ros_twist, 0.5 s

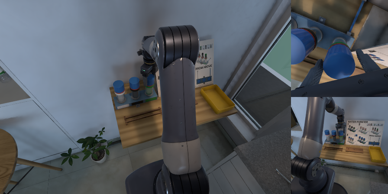R 591 -73 153, 0 0 -100, 64 -77 0, 75. Base. Head -17 50. Camera 15 130 719, 62 -19 -76, -30 -95 0

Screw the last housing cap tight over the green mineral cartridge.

twist: {linear: {x: -0.001, y: -0.002, z: 0.116}, angular: {x: 0.00, y: 0.00, z: 0.00}}
gripper: {position: 0.075}
cmd_vel: {linear: {x: 0.000, y: 0.000}, angular: {z: 0.000}}
head: {pan: 0.00, tilt: 0.00}
